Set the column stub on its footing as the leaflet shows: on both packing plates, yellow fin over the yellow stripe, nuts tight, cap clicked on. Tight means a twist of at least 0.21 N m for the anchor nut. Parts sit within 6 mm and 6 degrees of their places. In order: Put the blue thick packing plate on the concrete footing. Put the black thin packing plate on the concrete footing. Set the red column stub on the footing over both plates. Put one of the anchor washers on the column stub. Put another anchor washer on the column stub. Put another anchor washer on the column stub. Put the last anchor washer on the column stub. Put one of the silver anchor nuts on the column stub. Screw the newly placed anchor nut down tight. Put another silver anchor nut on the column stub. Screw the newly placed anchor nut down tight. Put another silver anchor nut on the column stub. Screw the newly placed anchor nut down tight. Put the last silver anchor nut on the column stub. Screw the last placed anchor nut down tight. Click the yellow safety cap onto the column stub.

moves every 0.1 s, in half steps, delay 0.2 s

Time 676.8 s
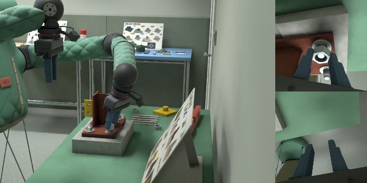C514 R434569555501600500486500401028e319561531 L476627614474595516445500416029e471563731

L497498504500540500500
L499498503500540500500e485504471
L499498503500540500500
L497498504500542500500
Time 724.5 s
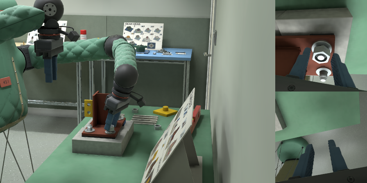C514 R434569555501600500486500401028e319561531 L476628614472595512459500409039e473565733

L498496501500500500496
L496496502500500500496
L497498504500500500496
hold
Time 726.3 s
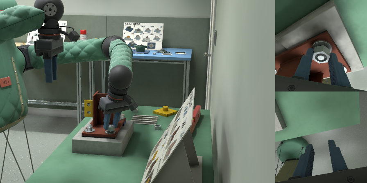C514 R434569555501600500486500401028e319560531 L476628614482595525418500442029e470565727

L500498504500540500500
L500498504500540500500
L500498504500540500500
L500498504500538500500
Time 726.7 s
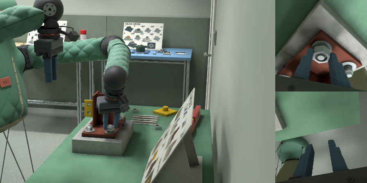C514 R434569555501600500486500401028e319560531 L476628614490595529405500469029e469565725

L500498504500538500500
L500498504500540500500
L500498504500540500500
L499498503500540500500
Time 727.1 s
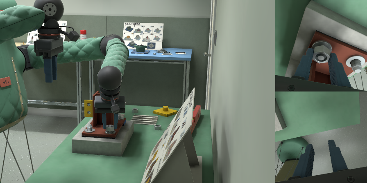C514 R434569555501600500486500401028e320560531 L476628614499595531400500498029e469564724

L502498504500540500500
L500498504500540500500
L500498504500538500500
L500498504500540500500
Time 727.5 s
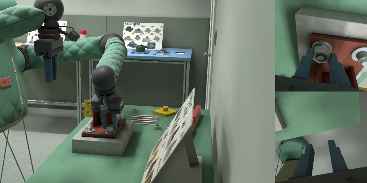C514 R434569555501600500486500401028e320560531 L476628614508595529404500528029e469563725

L500498504500540500500
L500498504500540500500
L500498504500540500500
L500498504500538500500
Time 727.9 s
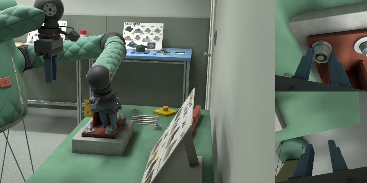C514 R434569555501600500486500401028e320560531 L476628614517595526416500555029e469561727

L500498504500538500500
L500498504500536500500
L500498504500524500500
hold
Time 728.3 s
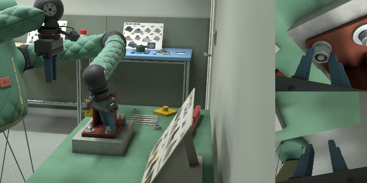C514 R434569555501600500486500401028e320560531 L476628614523595520436500577029e470560729

hold
L499496503500500500500
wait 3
L499496503500500500500
hold
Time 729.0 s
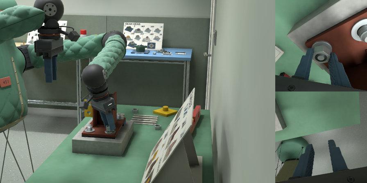C514 R434569555501600500486500401028e320560531 L476628614525595518442500581029e471560731

hold
hold
L499496503500500500515
L497496504500500500513
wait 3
L499498503500488500500
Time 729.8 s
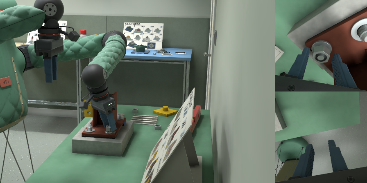C514 R434569555501600500486500401028e319560531 L476628614525595518442500581042e471560731

L499498503500472500500
L499498503500462500500
L499498503500460500500
L499498503500460500500
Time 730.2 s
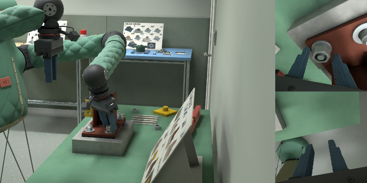C514 R434569555501600500486500401028e319560531 L476628614521595522429500570042e470561729

L499496503500462500500
L497496504499460498500
L497496504499460498500
L496496502500462500500
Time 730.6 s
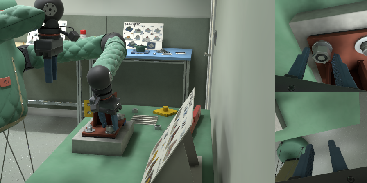C514 R434569555501600500486500401028e319560531 L476629614514595527411500546042e469562726

L498496501500462500500
L499496503500460500500
L499496503498460501500
L497496504498460501500
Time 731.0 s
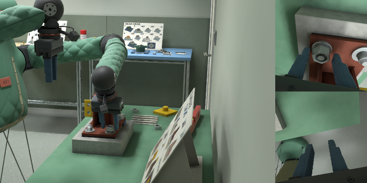C514 R434569555501600500486500401028e319560531 L476628614506595530402500518042e469564724

L497496504500460500500
L497498504500460500500
L497498504500460500500
L497498504500462500500
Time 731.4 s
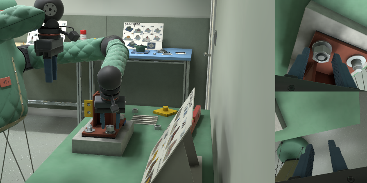C514 R434569555501600500486500401028e319560531 L476628614497595530400500491042e469565724

L499496503500462500500
L499496503500460500500
L496496502500460500500
L496498502500460500500
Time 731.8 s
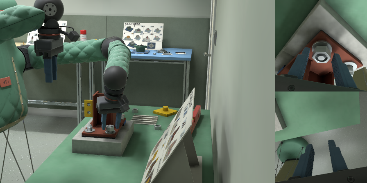C514 R434569555501600500486500401028e319560531 L476628614487595528409500459042e470567726

L499498503500462500500
L499496503500460500500
L497496504498460501500
L499496503498460501500
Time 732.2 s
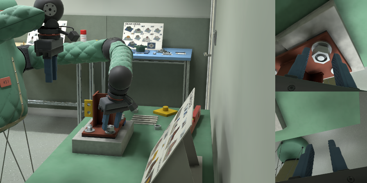C514 R434569555501600500486500401028e319560531 L476629614481595524422500437042e471568727

L499496503500462500500
L496498502500462500500
L496498502500460500500e501504502
L499496503500470500500
